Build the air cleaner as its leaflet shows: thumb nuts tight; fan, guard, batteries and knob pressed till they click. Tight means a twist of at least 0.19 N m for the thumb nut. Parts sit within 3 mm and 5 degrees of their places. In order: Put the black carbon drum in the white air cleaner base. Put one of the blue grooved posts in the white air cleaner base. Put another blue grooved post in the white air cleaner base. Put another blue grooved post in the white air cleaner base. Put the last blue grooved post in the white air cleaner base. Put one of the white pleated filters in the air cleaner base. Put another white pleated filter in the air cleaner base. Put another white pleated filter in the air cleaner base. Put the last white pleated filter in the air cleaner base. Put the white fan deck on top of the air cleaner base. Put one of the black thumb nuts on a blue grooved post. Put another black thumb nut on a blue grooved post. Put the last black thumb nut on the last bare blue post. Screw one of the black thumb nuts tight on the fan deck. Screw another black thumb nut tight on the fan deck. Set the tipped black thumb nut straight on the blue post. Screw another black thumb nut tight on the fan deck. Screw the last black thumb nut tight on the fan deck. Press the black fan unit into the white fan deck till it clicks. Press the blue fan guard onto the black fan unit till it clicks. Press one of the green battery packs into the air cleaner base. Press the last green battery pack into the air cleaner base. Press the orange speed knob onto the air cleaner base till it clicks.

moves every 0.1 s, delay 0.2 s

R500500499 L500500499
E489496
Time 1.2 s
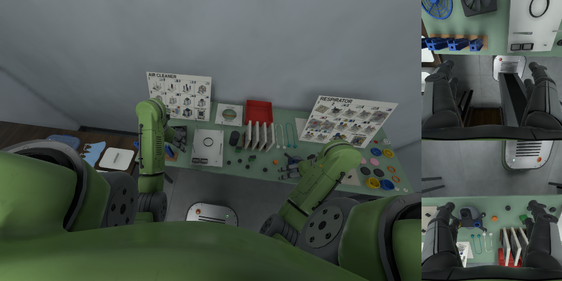C562 R594668290500600500401500514126t518426647i518574647m482574647r482426647e545630235 L446662327500600500599500485126t518574647i518426647m482426647r482574647e448625254 E508561

E464488
E432477
E407468
E401466
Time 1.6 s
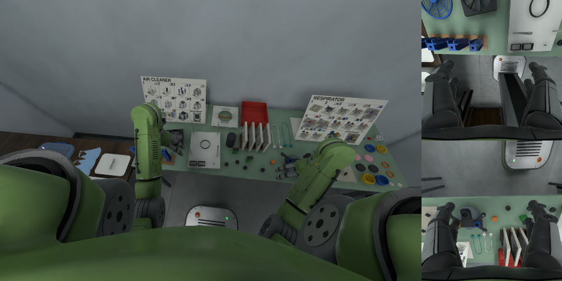C560 R587669300500600500400500503126t518426647i518574647m482574647r482426647e545630240 L436662320500600500600500496126t518574647i518426647m482426647r482574647e446625248 E502559

R500499499 E418472
L500499499
hold
hold
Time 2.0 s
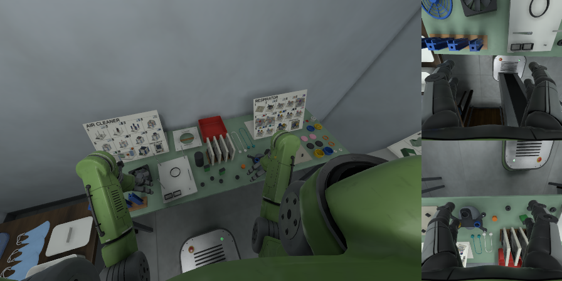C552 R556672326500600500405500468126t518426647i518574647m482574647r482426647e538633255 L408665292500600500595500532126t518574647i518426647m482426647r482574647e442628228 E481552

hold
hold
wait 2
R487500504t500504500i500496500m500496500r500504500e500499501
R472501510t500510500i500490500m500490500r500510500e501495504
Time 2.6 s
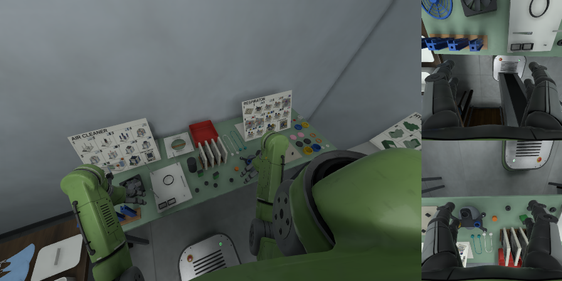C552 R554672328500600500406500465126t518426647i518574647m482574647r482426647e537633256 L406665289500600500594500534126t518574647i518426647m482426647r482574647e442628227 E480552

R459502515t500512500i500489500m500489500r500511500e500497508
R453503517t500510500i500489500m500489500r500511500e499501513
R450503519t500507500i500489500m500489500r500511500e498503518
R450502519t500505500i500489500m500489500r500511500e495503522
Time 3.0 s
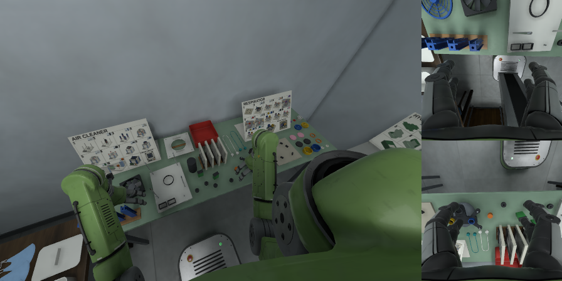C552 R539673334501600500406501465106t518439647i518561647m482561647r482439647e537632260 L406665289500600500594500534126t518574647i518426647m482426647r482574647e442628227 E480552

R450502519t500505500i500489500m500489500r500511500
R449502519t500506500i500496500m500496500r500504500
R449502519t500507500i500496500m500496500r500504500
R449502519t500499500i500495500m500495500r500505500
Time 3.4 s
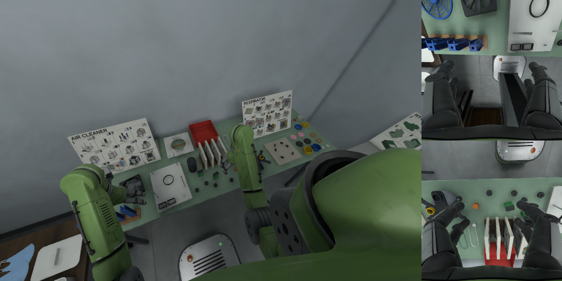C552 R521674341501600500406501465088t518445647i518549647m482549647r482451647e534633270 L406665289500600500594500534126t518574647i518426647m482426647r482574647e442628227 E480552

R449502519t500511500i500477498m500477498r500523498
R449502519t500502500i500500499m500500499r500500499
R449502519t500503500i500506500m500506500r500494500
R449502519t500498499
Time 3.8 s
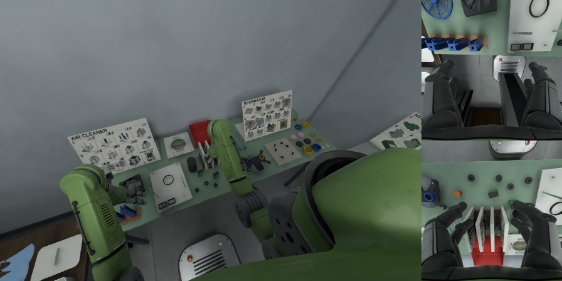C552 R497675350501600499406501465066t518455647i518536646m482536646r482464646e526633282 L406665289500600500594500534126t518574647i518426647m482426647r482574647e442628226 E480552

R449502519
R450503519
R458511516
R467519512
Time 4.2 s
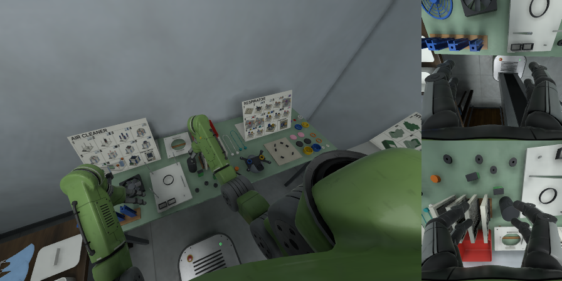C552 R478676357501600499406501465078t518453646i518546647m482546647r482454647e515629294 L406665289500600500594500534126t518574647i518426647m482426647r482574647e443628226 E480552

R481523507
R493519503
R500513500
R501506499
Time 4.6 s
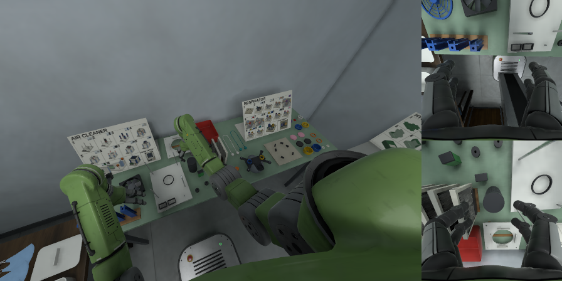C552 R467684362501600499406501465078t518453646i518547647m482547647r482453647e510629298 L406665289500600500594500534126t518574647i518426647m482426647r482574647e443628226 E480552

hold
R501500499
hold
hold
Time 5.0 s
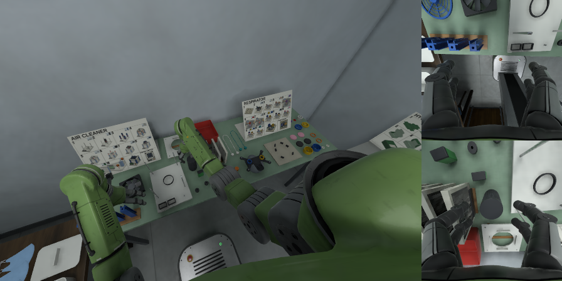C552 R466687362500600500406500465078t518453646i518547647m482547647r482453647e509630298 L406665289500600500594500534126t518574647i518426647m482426647r482574647e443628226 E480552

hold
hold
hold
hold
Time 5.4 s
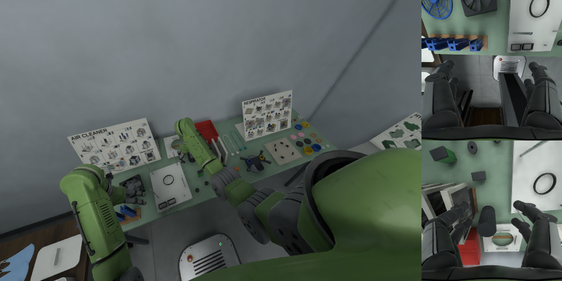C552 R466687362500600500406500465078t518453646i518547647m482547647r482453647e510630298 L406665289500600500594500534126t518574647i518426647m482426647r482574647e443628226 E480552

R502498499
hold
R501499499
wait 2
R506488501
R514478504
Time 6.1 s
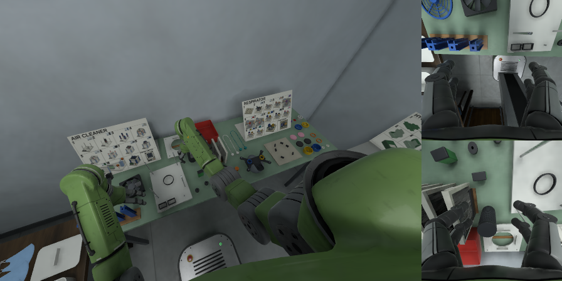C552 R467687362500600500406500465078t518453646i518547647m482547647r482453647e510630298 L406665289500600500594500534126t518574647i518426647m482426647r482574647e443628226 E480552

R527478510
R540485515
R547487518
R548487519
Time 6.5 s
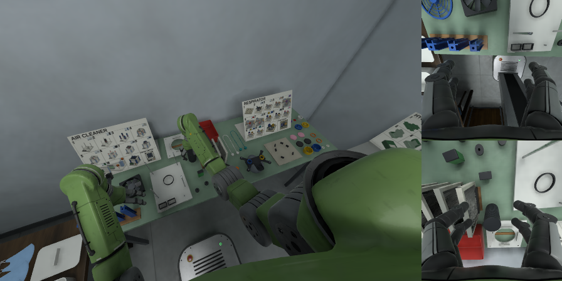C552 R477679366500600500406500465078t518453646i518547647m482547647r482453647e514629299 L406665289500600500594500534126t518574647i518426647m482426647r482574647e443628226 E480552

R547487519
R547487518
R543488516
R537490514
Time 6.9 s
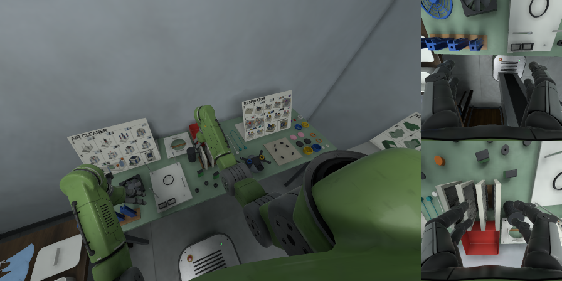C552 R494675373499600500406499465078t518453646i518547647m482547647r482453647e521627302 L406665289500600500594500534126t518574647i518426647m482426647r482574647e442628226 E480552

R523494508
R509497502
hold
hold
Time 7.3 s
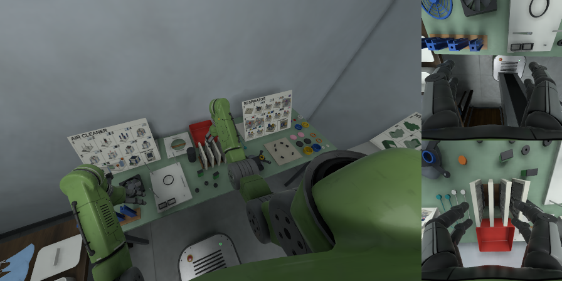C552 R506671378499600500406500465078t518453646i518547647m482547647r482453647e525625304 L406665289500600500594500534126t518574647i518426647m482426647r482574647e442628226 E480552

hold
hold
hold
R499500499
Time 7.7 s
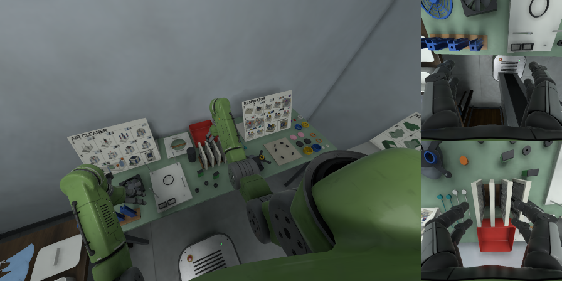C552 R506671378500600500406500465078t518453646i518547647m482547647r482453647e525625304 L406665289500600500594500534126t518574647i518426647m482426647r482574647e443628226 E480552

hold
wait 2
B501497500
B504487499
B508472499
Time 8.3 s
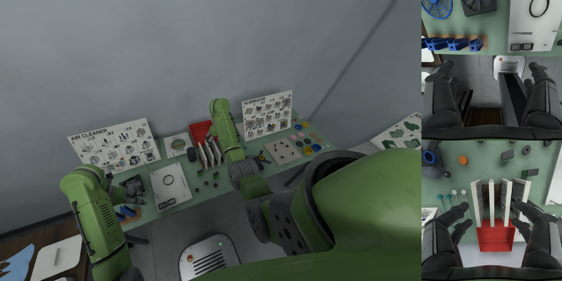C552 R506672378500600500406500465078t518453646i518547647m482547647r482453647e525625305 L406665289500600500594500534126t518574647i518426647m482426647r482574647e443628226 E480552

B513459498
B515450498
B517446497
B516447498
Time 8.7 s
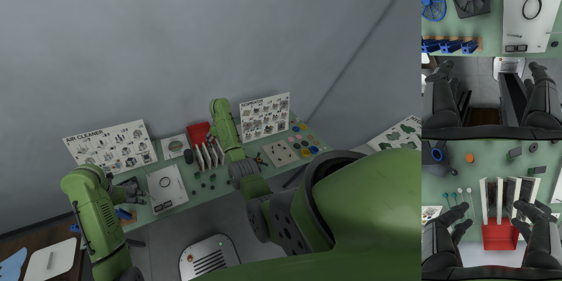C552 R507671379501600500406501465078t518453646i518547647m482547647r482453647e530625309 L408665290501600500594499535126t518574647i518426647m482426647r482574647e448628230 E480552

B514454498
B510465499
B506479499
hold
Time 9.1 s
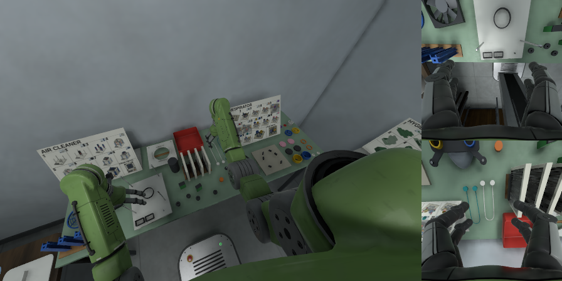C552 R505672377499600500406499465078t518453646i518547647m482547647r482453647e524625303 L405664288500600499594501534126t518574647i518426647m482426647r482574647e441628225 E480552

hold
hold
hold
hold
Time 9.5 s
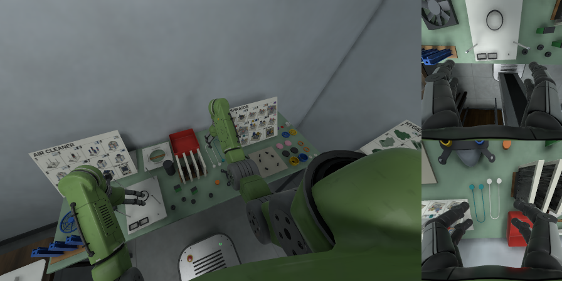C552 R505671377500600500406500465078t518453646i518547647m482547647r482453647e525625304 L405665288500600500594500535126t518574647i518426647m482426647r482574647e442628226 E480552

hold
hold
hold
hold
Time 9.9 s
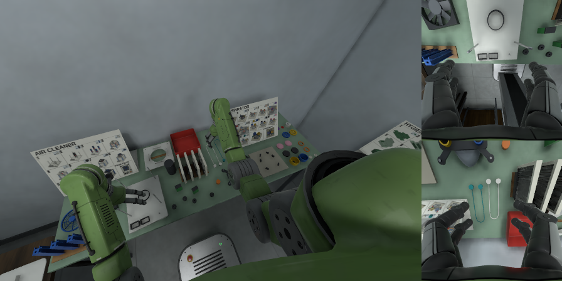C552 R506672378500600500406500465078t518453646i518547647m482547647r482453647e525625304 L406665289500600500594500534126t518574647i518426647m482426647r482574647e442628226 E480552

hold
hold
E514500
E542500
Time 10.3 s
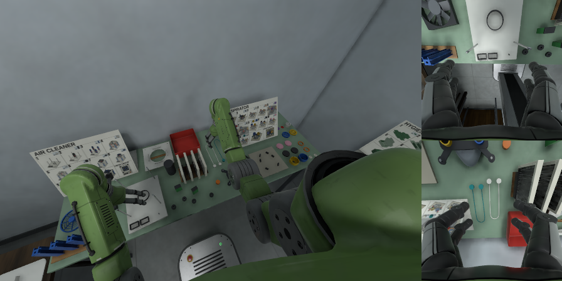C552 R506671378500600500406500465078t518453646i518547647m482547647r482453647e525625305 L406665289500600500594500534126t518574647i518426647m482426647r482574647e443628226 E480552

E576500
E604500
E614500
E605500
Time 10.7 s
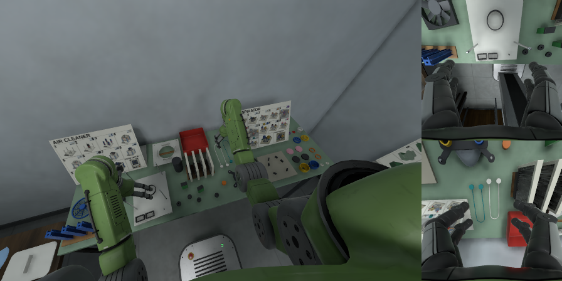C552 R533672373500600500401500483078t518453646i518547647m482547647r482453647e538625298 L418665304500600500599500517126t518574647i518426647m482426647r482574647e443628236 E490552

E576500
hold
hold
hold
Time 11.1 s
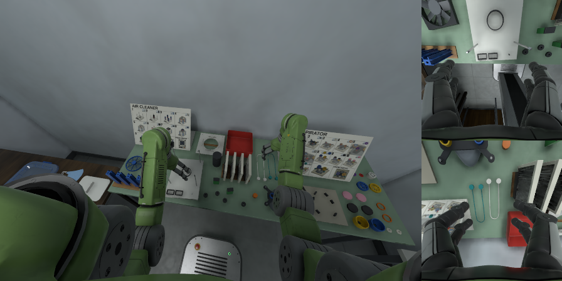C552 R588671346500600500403500524078t518453646i518547647m482547647r482453647e563625275 L455665329500600500597500476126t518574647i518426647m482426647r482574647e450628256 E514552

hold
hold
hold
L501500500500499500500t500499500i500501500m500501500r500499500
L511504506500495500500t500494500i500506500m500506500r500494500
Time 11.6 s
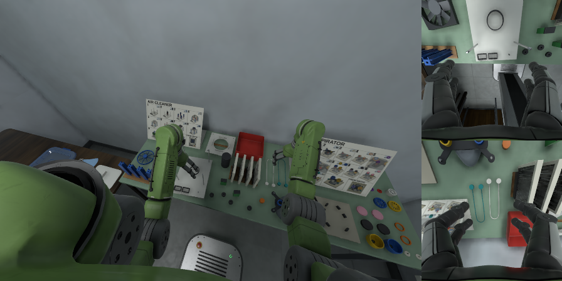C552 R592672342500600500404500528078t518453646i518547647m482547647r482453647e564625272 L459665330500600500596500472126t518574647i518426647m482426647r482574647e451628258 E516552

L522508513500489500500t500489500i500512500m500512500r500488500e504503517
L533511520500484500500t500489500i500511500m500511500r500489500e507501523
L539513525501481500500t500491500i500511500m500511500r500489500e510499526
L542515527501479499500t500494500i500511500m500511500r500489500e513501528
